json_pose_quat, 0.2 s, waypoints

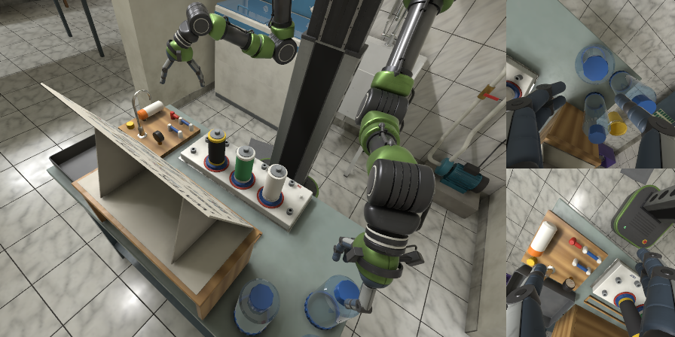R 319 -420 203, 0 0 -100, -61 79 0, 126, tips 0 -75 145, 12 74 146, -12 74 146. L 708 341 248, 0 -1 -100, 89 46 0, 71, tips 0 44 145, 12 -44 146, -12 -44 146. Base. Camera 970 207 750, -60 -25 -76, -51 85 12
{"right": {"position": [0.319, -0.420, 0.203], "rotation": [0.001, 0.324, -0.946, 0.000], "gripper": 0.126, "thumb": [0.000, -0.075, 0.145], "index": [0.012, 0.074, 0.146], "middle": [-0.012, 0.074, 0.146]}, "left": {"position": [0.708, 0.341, 0.248], "rotation": [0.001, 0.521, 0.854, -0.002], "gripper": 0.071, "thumb": [0.000, 0.044, 0.145], "index": [0.012, -0.044, 0.146], "middle": [-0.012, -0.044, 0.146]}, "base": [0.000, 0.000, 0.000]}

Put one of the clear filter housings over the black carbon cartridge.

{"right": {"index": [0.012, 0.073, 0.146], "middle": [-0.012, 0.073, 0.146]}, "base": [0.031, 0.033, -0.096]}
